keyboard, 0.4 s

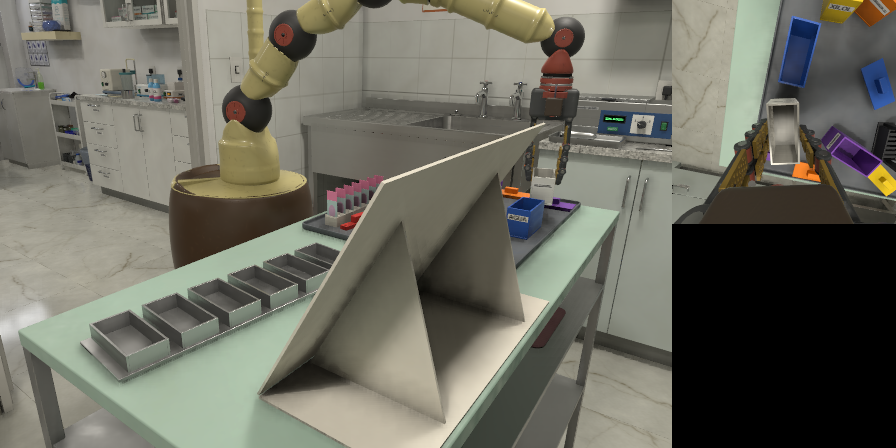R 460 249 1079, 0 100 0, -93 0 36, 45. Base. Camera 1226, 0 32 95, 100 0 0

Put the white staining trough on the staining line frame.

> a40 r38 s23 q4 x8
